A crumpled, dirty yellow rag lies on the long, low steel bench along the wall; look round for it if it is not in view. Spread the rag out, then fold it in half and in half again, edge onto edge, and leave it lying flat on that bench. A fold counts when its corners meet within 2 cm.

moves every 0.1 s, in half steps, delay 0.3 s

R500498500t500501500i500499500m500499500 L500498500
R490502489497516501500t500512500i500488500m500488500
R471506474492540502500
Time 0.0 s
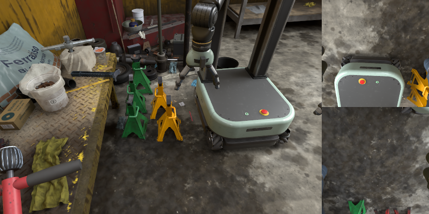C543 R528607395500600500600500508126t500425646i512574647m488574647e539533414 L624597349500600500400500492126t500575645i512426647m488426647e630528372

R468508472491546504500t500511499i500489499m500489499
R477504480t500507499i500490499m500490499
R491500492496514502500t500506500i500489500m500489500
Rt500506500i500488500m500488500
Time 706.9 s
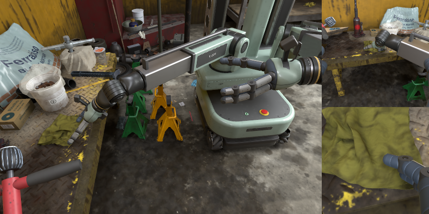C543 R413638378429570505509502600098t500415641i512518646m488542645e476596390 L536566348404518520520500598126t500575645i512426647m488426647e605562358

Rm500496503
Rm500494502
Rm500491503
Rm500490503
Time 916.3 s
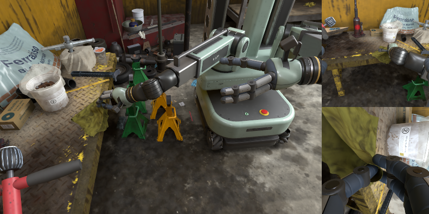C543 R433628396413544521457410510000t500495646i512504647m488506648e504601401 L536566348404518520520500598126t500575645i512426647m488426647e605562358

R484476488
hold
hold
R500496500
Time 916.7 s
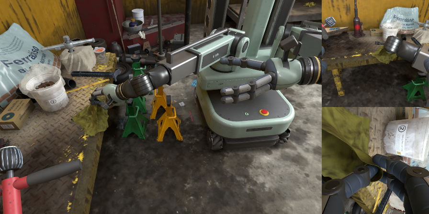C543 R428622394418550528452414516000t500495646i512504647m488506648e496593395 L536566348404518520520500598126t500575645i512426647m488426647e605562358

hold
hold
hold
hold
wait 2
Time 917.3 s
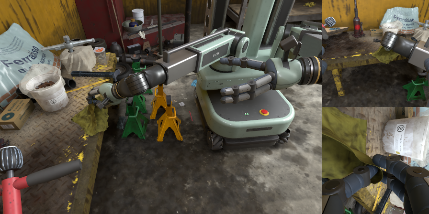C543 R427621393420552530451414518000t500495646i512504647m488505648e494591393 L536566348404518520520500598126t500575645i512426647m488426647e605562358

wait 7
R505490496
R511488490
R521496492500500504500
R530510497502500508500
R534524501504500509500
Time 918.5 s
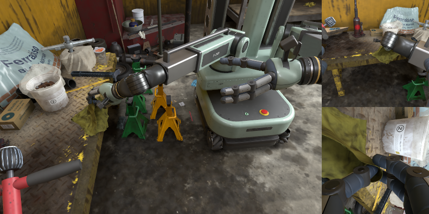C543 R428620393420552530451414518000t500495646i512504647m488505648e494591393 L536566348404518520520500598126t500575645i512426647m488426647e605562358

R536532502503500511500
R533536503505500512500
R530536504505500512500
R521524503
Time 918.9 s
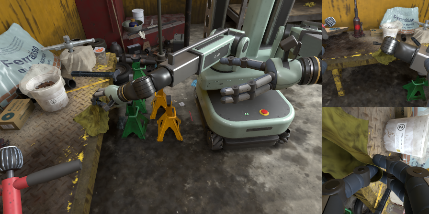C543 R432623393418548530455412517000t500495646i512504647m488505648e499594392 L536566348404518520520500598126t500575645i512426647m488426647e605562358

hold
hold
hold
hold
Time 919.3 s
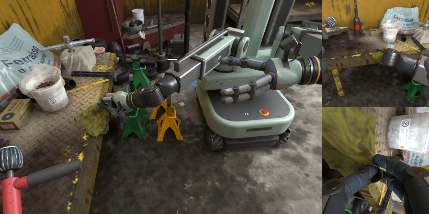C543 R436628393415543531460410515000t500495646i512504647m488505648e505602393 L536566348404518520520500598126t500575645i512426647m488426647e605562358

hold
R500498500
hold
hold
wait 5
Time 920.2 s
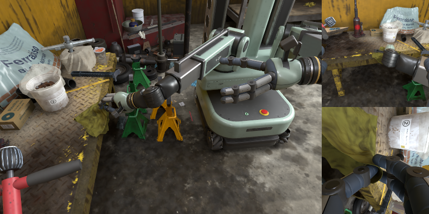C543 R436628393415543531460410515000t500495646i512504647m488505648e505602393 L536566348404518520520500598126t500575645i512426647m488426647e605562358

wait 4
R492492502499498495500
R483486502497494489500
R476480502495492485500
R473478503493492484500
R471482502494490483500
R470486503493488480500
R468490502493488480500
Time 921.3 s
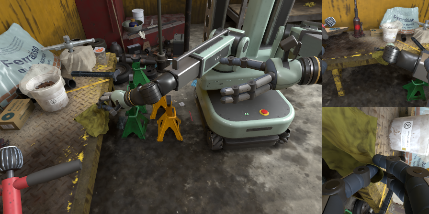C543 R434627393417547529455412515000t500495646i512504647m488505648e502599394 L536566348404518520520500598126t500575645i512426647m488426647e605562358

R468492502493488480500
R467500501495486476500
R465508505496484472500
R463512504495482469500
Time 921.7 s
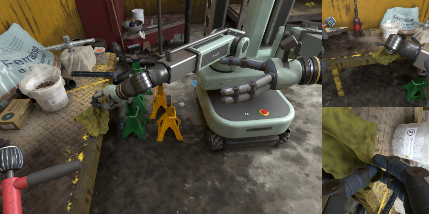C543 R429625394421557522445418515000t500495646i512504647m488505648e496592398 L536566348404518520520500598126t500575645i512426647m488426647e605562358

R463514504493482468500
R467518504494482471500
R471522502496482472500
R476526502497482473500
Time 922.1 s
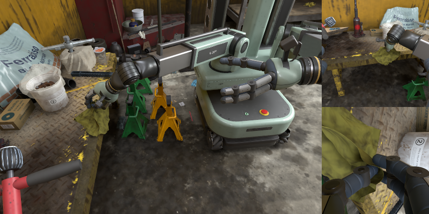C543 R424627394429569514432428512000t500495646i512504647m488505648e486588401 L536566348404518520520500598126t500575645i512426647m488426647e605562358

R476528502497482473500
R483532502497486477500
R487530502498490483500
R495522501499494490500
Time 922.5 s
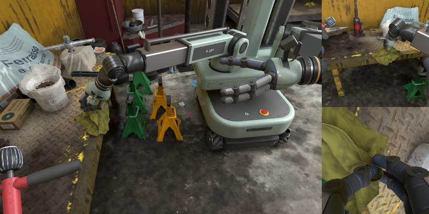C543 R418631394441580505420441506000t500495646i512504647m488505648e475585405 L536566348404518520520500598126t500575645i512426647m488426647e605562358

hold
R500502500
hold
hold
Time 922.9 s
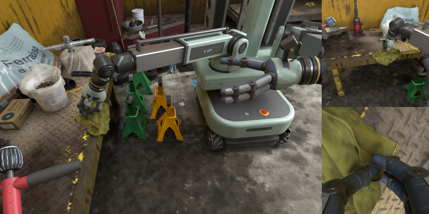C543 R416636394450586500414450501000t500495646i512504647m488505648e468586407 L536566348404518520520500598126t500575645i512426647m488426647e605562358

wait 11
R500502500
R500506500
R500510500
R500508500
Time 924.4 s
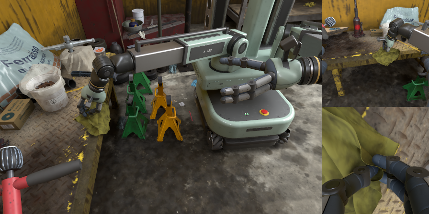C543 R416637394450587500413450501000t500495646i512504647m488505648e468587407 L536566348404518520520500598126t500575645i512426647m488426647e605562358

hold
hold
hold
R493502500
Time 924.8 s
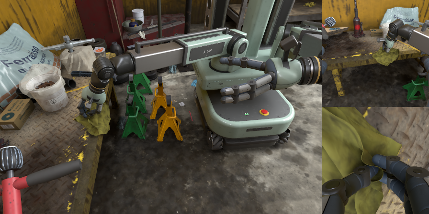C543 R416639394450587500413450501000t500496646i512504647m488506648e468588407 L536566348404518520520500598126t500575645i512426647m488426647e605562358

R484502500
R473502498
R467502497
R461502496
R461502496
R471502497
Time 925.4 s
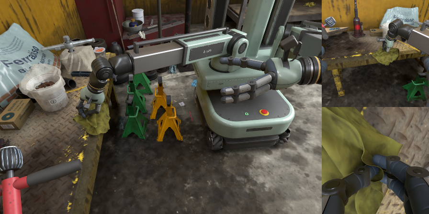C543 R414639394450587500413450501000t500496646i512504647m488506648e466588407 L536566348404518520520500598126t500575645i512426647m488426647e605562358

hold
hold
hold
hold
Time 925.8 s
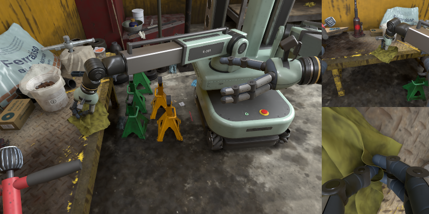C543 R408639393450587500413450501000t500496646i512504647m488506648e460588406 L536566348404518520520500598126t500575645i512426647m488426647e605562358

hold
hold
hold
hold
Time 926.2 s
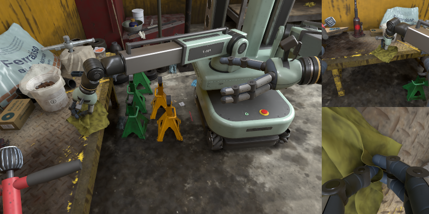C543 R407639393450587500413450501000t500496646i512504647m488506648e459588406 L536566348404518520520500598126t500575645i512426647m488426647e605562358

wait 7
R488500500
R479500500
R467500497
R461500496
R457502494
R457502494
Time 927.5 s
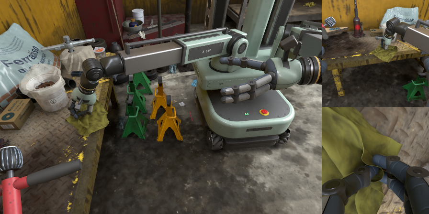C543 R406639393450587500413450501000t500496646i512504647m488506648e458588406 L536566348404518520520500598126t500575645i512426647m488426647e605562358

R459502495
R465502496
R478502499
hold
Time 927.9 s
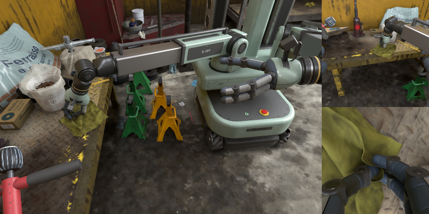C543 R399639392450587500413450501000t500496646i512504647m488506648e452588404 L536566348404518520520500598126t500575645i512426647m488426647e605562358

hold
hold
hold
hold
